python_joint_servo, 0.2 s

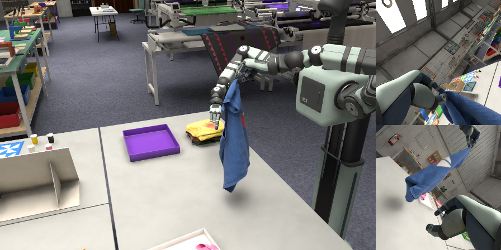R joints 119 65 33 110 -8 -20 -98, 494 -180 222, 24 43 -87, 42 76 49, 13, tips 13 21 104, 13 58 106, 5 36 63, -8 33 56. L joints 155 45 55 118 25 10 -40, 524 71 534, 53 -35 -77, -65 42 -63, 0, tips 14 -33 103, 14 -46 104, 6 -37 53, -8 -36 47. Torso joints 798. Base. Camera 1043 1065 893, -28 -86 -44, -95 32 -3
right.servo_j([2.072, 1.130, 0.581, 1.927, -0.135, -0.341, -1.711])
right.gripper.move(0.013)
right.move_thumb(0.013, 0.021, 0.104)
right.move_index(0.013, 0.058, 0.106)
right.move_middle(0.005, 0.036, 0.063)
right.move_ring(-0.008, 0.033, 0.056)
left.servo_j([2.697, 0.780, 0.963, 2.060, 0.437, 0.170, -0.695])
left.gripper.move(0.000)
left.move_thumb(0.014, -0.033, 0.103)
left.move_index(0.014, -0.046, 0.104)
left.move_middle(0.006, -0.037, 0.053)
left.move_ring(-0.008, -0.036, 0.047)
torso.move(0.798)
base.move(0.000, 0.000, 0.000)

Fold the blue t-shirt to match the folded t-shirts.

right.servo_j([2.067, 1.129, 0.583, 1.926, -0.143, -0.354, -1.710])
right.gripper.move(0.014)
right.move_index(0.012, 0.058, 0.105)
left.servo_j([2.697, 0.799, 0.973, 2.039, 0.396, 0.147, -0.730])
left.move_thumb(0.014, -0.043, 0.099)
left.move_index(0.016, -0.035, 0.099)
